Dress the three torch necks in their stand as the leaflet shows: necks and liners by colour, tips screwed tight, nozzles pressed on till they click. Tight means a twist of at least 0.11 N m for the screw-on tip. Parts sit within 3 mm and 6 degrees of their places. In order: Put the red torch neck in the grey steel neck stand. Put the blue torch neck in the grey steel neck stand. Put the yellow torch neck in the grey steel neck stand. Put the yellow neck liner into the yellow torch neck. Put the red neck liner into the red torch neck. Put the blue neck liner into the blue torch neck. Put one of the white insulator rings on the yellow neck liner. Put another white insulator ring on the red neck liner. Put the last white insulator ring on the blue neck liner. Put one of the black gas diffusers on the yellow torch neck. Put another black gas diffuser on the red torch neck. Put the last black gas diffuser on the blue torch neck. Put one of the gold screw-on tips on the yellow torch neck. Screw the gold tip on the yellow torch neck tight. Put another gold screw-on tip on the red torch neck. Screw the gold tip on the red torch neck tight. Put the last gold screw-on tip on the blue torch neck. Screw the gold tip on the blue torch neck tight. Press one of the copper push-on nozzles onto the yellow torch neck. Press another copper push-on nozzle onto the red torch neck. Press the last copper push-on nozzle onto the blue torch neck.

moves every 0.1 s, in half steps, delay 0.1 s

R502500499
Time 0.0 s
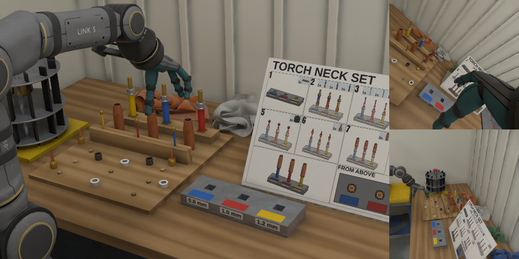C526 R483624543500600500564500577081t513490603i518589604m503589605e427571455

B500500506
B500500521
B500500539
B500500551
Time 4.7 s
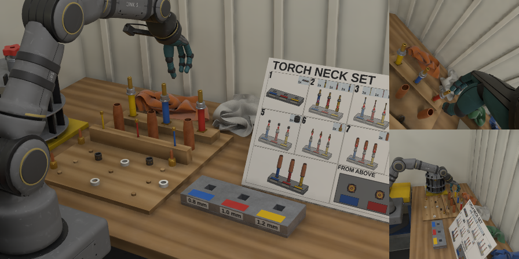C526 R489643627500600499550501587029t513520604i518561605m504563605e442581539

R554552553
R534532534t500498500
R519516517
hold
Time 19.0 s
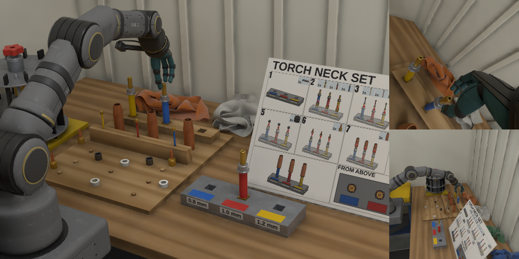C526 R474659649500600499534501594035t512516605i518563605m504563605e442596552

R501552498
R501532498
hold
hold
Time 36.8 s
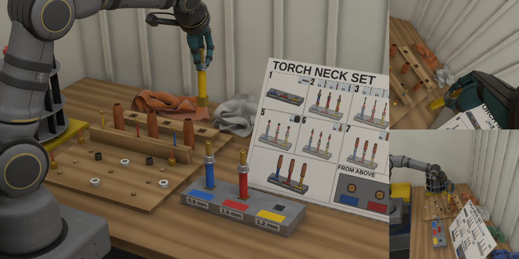C526 R503625591500600501536499593014t511528605i519555607m503553605e438568514

R590522377
R588532378498502501500
R588540382
R586550383500502500500
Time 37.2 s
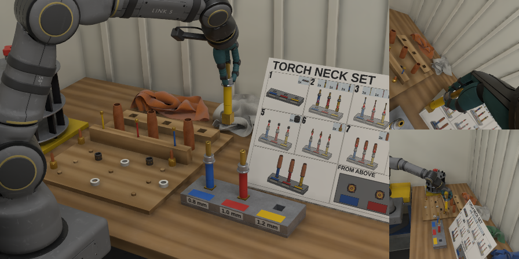C526 R515628575500600500537500593014t511528605i519555607m503553605e441569511

R583560388
R578572393
R573584399
R565596413
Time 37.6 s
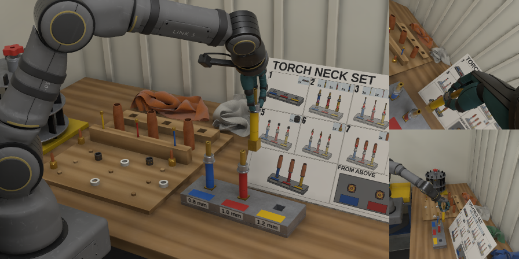C526 R529638556500600500538500593014t511528605i519555607m503553605e451573508

R553602429
R536594451
R521580469
R510552485
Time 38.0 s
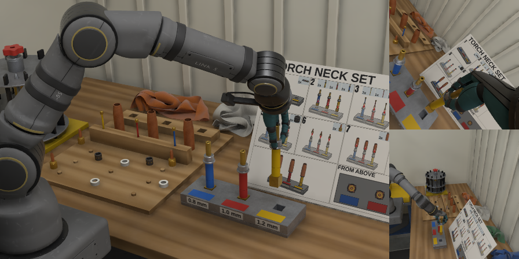C526 R537653545500600500538500593014t511528605i519555607m503553605e459578505

hold
hold
hold
hold
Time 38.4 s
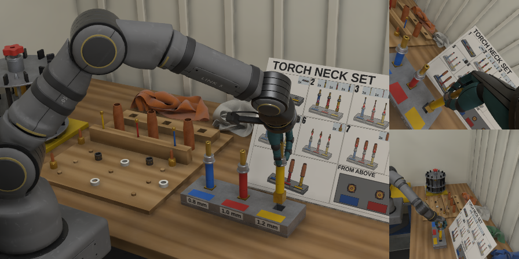C526 R538658543500600500538500593014t511528605i519555607m503553605e461579505

hold
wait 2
R499498502
hold
hold
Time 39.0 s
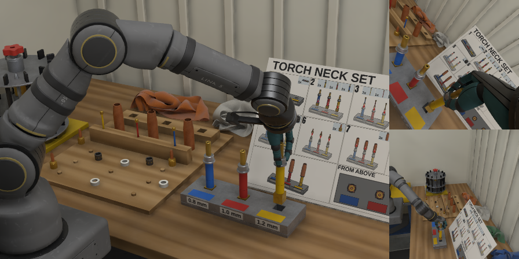C526 R538658544500600500538500593014t511528605i519555607m503553605e461579505

hold
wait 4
R499502502500502500500
R499504502500504500500
R499508504
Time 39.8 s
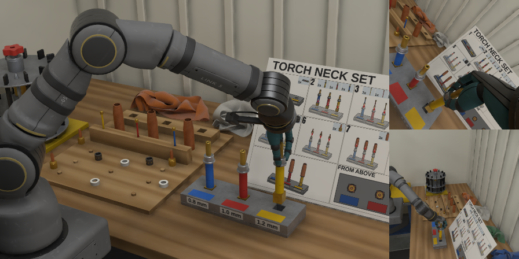C526 R538658544500600500538500592014t511528605i519555607m503553605e461579505

R499510504
R501514502
R501514502
R500516500
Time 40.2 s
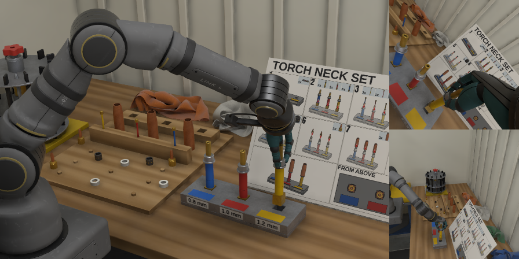C526 R538660544500600500539500592014t511528605i519555607m503553605e461580505

R500514500
R498514501
R500514500
R498514499
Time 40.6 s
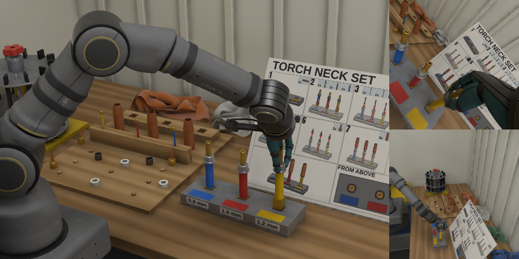C526 R538662544500600500539500592014t511528605i519555607m503553605e462580505

R499514496
R499514496
R498514494
R497514497
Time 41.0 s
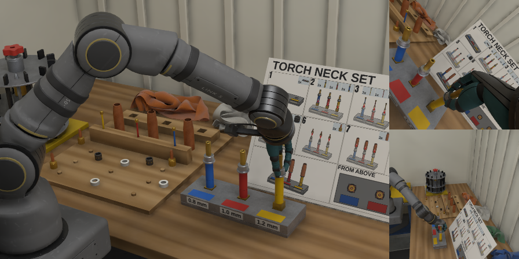C526 R538665544500600500539500592014t511528605i519555607m503553605e463581505

R497514497
R498512499
hold
hold
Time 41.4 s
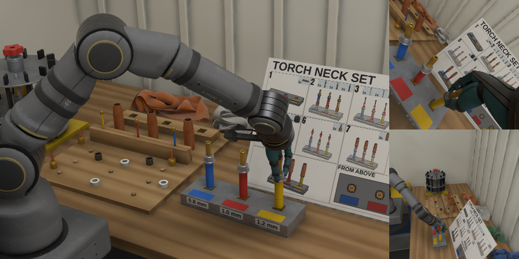C526 R537667543500600500539500592014t511528605i519555607m503553605e463581504

hold
Rt500507498i500496499m500497499
R500498500t500501500i500499500m500499500
R500488500t500499500i500501500m500501500
R500474500t500499500i500502500m500502500
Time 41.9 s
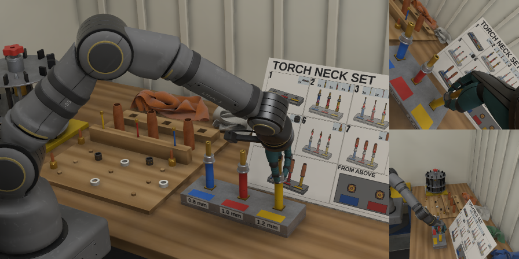C526 R537667543500600500539500592016t511526605i519556607m502554605e463581504

R500452500t500498500i500502500m500503500
R500436500t500498500i500503500m500503500
R501434502t501491499i500506499m500508500
R501442502t501490499i499506499m501509500
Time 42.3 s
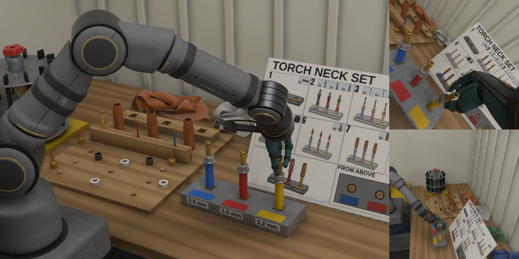C526 R537659543500600500539500592023t511523605i519559606m502558605e460579505

R501462502t501492499i499504499m501506500
R500480500m501501500
Rt501499500
hold
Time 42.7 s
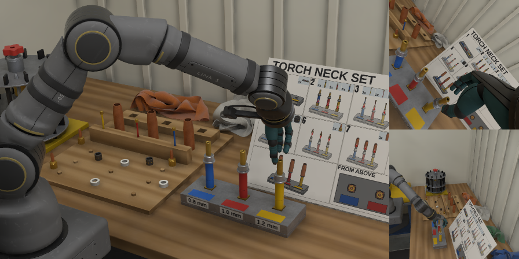C526 R537654543500600500539500592035t512516604i518563606m503563605e459578505

Ri500499500
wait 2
R500498500
Re495508495
Re493516496
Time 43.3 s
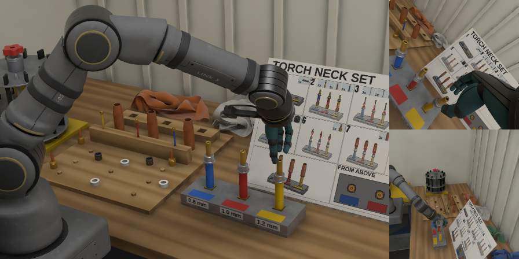C526 R537654543500600500539500592034t513516604i518562605m504562605e459578505

Re489526497
R501496502e487532499
Re486536502
R501498502e486542502
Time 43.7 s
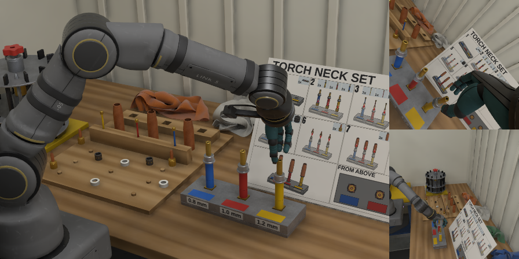C526 R537654543500600500539500592034t513516604i518562605m504562605e457582504

Re486546502
Re485548500
R500500500e488548501
Re490546501
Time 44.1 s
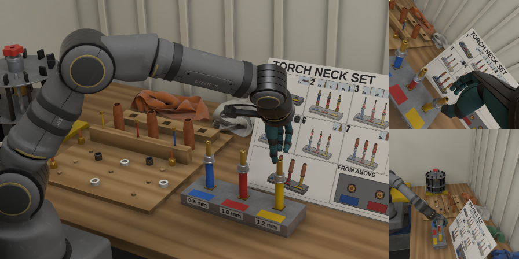C526 R537654543500600500539500592034t513516604i518562605m504562605e455589505

Re492542500
Re494538500
R500502500e494530500
Re496522501
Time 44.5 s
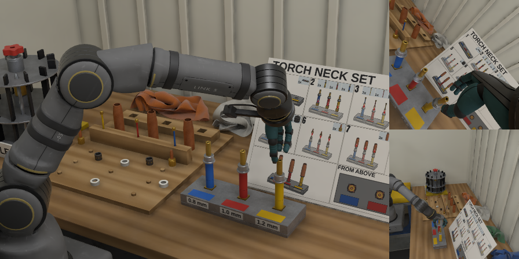C526 R537654543500600500539500592034t513516604i518562605m504562605e454594505

hold
hold
hold
hold
R484492517t500504500i500496500m500497500
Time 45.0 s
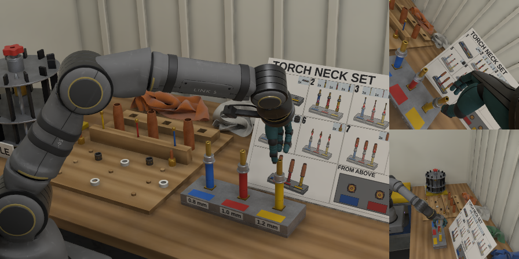C526 R537654543500600500539500592034t513516604i518562605m504562605e453597505

R462484535500502500500t500505500i500494500m500496500
R434480560t500505500m500496500
R410484579t500505500i500496500m500496500
R395492594500502500500t500503499i500497499m500499500
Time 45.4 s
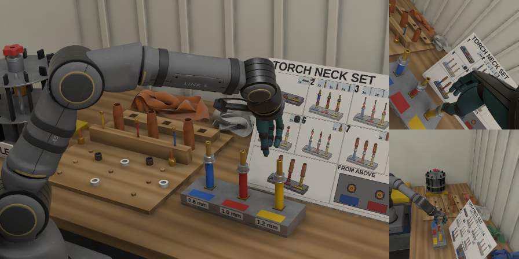C526 R530652550500600500540500592024t513521605i518556606m504558605e447593506

R389498600t501508498i500494498m500498499
R385502603500502500500t500501500i500499500m500500501
R385504603500504500500t500505499i500497500m500498500
R383506603t500509497i500494498m500497499
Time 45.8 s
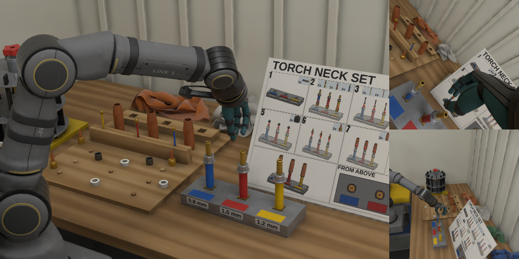C526 R513652565500600500541500591017t513525604i518553605m504557605e435589507

R385506603500504500500t500498501i500502501m500499500
R383508603501504502500
R385508603500504500500
R385508603500506500500i500502500
